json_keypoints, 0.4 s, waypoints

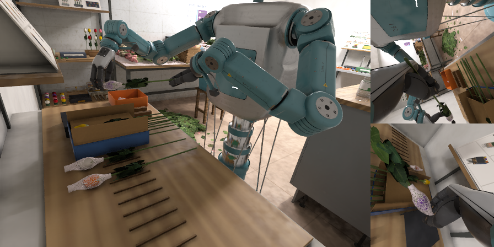R 607 -194 992, 8 -9 -99, 74 67 0, 19, tips 15 27 125, 21 63 126, 4 60 126. L 415 7 1039, 55 -65 -53, 77 64 0, 0, tips 14 -42 124, 22 -48 125, 4 -49 125. Base. Camera 767 604 1219, -51 -74 -43, -84 54 7
{"right": {"points": [597.0, -183.0, 1110.9, 592.2, -207.1, 991.9, 621.0, -180.8, 991.8], "thumb": [15.2, 27.3, 124.9], "index": [20.9, 62.9, 125.8], "middle": [3.9, 59.8, 125.6]}, "left": {"points": [349.5, 84.8, 1103.5, 422.6, 13.7, 1039.5, 407.3, 0.8, 1039.5], "thumb": [13.8, -41.8, 123.5], "index": [22.1, -48.3, 124.9], "middle": [3.9, -49.2, 124.7]}, "base": [0.0, 0.0, 0.000]}

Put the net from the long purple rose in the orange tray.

{"right": {"points": [597.0, -183.0, 1110.9, 598.7, -201.1, 991.8, 614.6, -186.6, 991.8], "thumb": [16.2, 39.2, 121.9], "index": [20.9, 55.1, 123.6], "middle": [3.9, 57.7, 124.4]}, "left": {"points": [349.5, 84.9, 1103.6, 422.6, 13.7, 1039.7, 407.3, 0.8, 1039.6], "thumb": [15.8, -49.5, 120.9], "index": [20.7, -41.7, 122.2], "middle": [4.2, -46.6, 123.4]}}
